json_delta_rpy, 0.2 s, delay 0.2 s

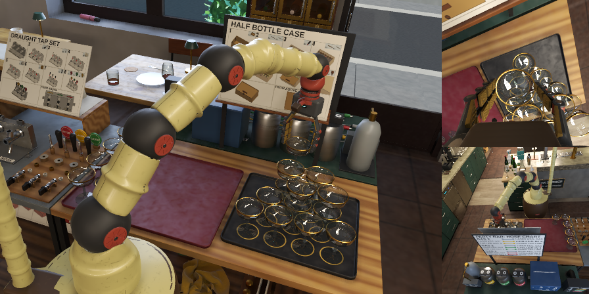R 640 -430 259, 0 0 -100, -42 -91 0, 89. Camera -522 -349 944, 83 14 -54, 21 -98 7

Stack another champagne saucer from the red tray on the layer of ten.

{"arm": {"position": {"x": -11.7, "y": -11.0, "z": -2.9}, "rotation": {"roll": 0.1, "pitch": 0.3, "yaw": 0.8}, "grip": 0.64}}
